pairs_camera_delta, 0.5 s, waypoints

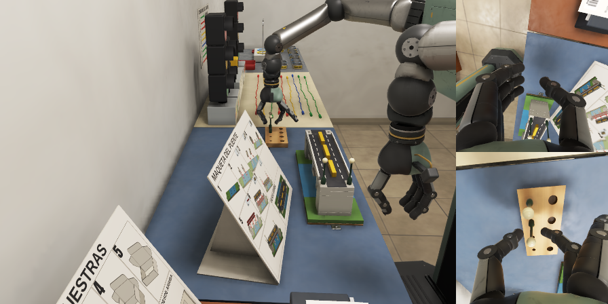R 180 -132 1587, 3 90 43, 100 1 -9, 29, tips 0 -24 145, 23 100 131, 0 23 146, -23 103 129. L 342 108 760, 9 90 43, -100 10 2, 25, tips 0 22 145, 23 -21 147, 0 -21 147, -23 -21 147. Base. Camera 636, -3 -90 -43

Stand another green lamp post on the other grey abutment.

R: position x=+1 y=+8 z=+3 rotation rx=+0.0 ry=-0.4 rz=-0.2 grip=+1 thumb thumb_x=+0 thumb_y=+0 thumb_z=+0 index index_x=+0 index_y=+3 index_z=-3 middle middle_x=+0 middle_y=+0 middle_z=+0 ring ring_x=+0 ring_y=+0 ring_z=+0 | L: position x=+0 y=+0 z=+0 grip=+1 thumb thumb_x=+0 thumb_y=+1 thumb_z=+0 index index_x=+0 index_y=+0 index_z=+1 middle middle_x=+0 middle_y=+0 middle_z=+0 ring ring_x=+0 ring_y=+0 ring_z=+0 | base forward=+0 left=+0 turn_left=+0.0
